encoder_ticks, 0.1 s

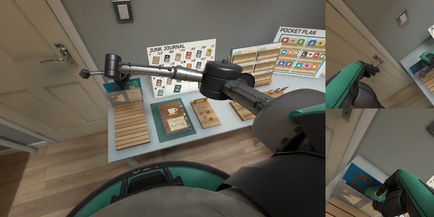R joints 69 9 -81 80 29 -77 74, 549 73 152, 6 0 -100, 100 0 6, 2, tips 15 34 124, 16 60 126, 6 43 74, -10 40 66, -21 39 59. L joints 104 70 -57 115 86 -102 43, 407 275 507, 0 0 -100, -100 0 0, 96, tips 15 12 123, 21 -106 124, 4 -106 125, -13 -107 122, -28 -104 102. Torso joints 357. Base. Head -14 54. Camera 83 -17 577, 54 -14 -83, -25 -97 1
2835,2155,1124,2963,2377,1168,2885,2,15,34,124,16,60,126,6,43,74,-10,40,66,-21,39,59,3229,2841,1395,3362,3029,889,2537,96,15,12,123,21,-106,124,4,-106,125,-13,-107,122,-28,-104,102,357,0,0,2048,1886,2665

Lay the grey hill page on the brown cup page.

2824,2140,1114,2944,2360,1184,2890,2,15,34,124,15,60,126,6,43,74,-10,39,66,-21,39,60,3230,2841,1395,3362,3029,889,2537,96,15,12,123,21,-106,124,4,-106,125,-13,-107,122,-28,-104,102,357,0,0,2048,1886,2665
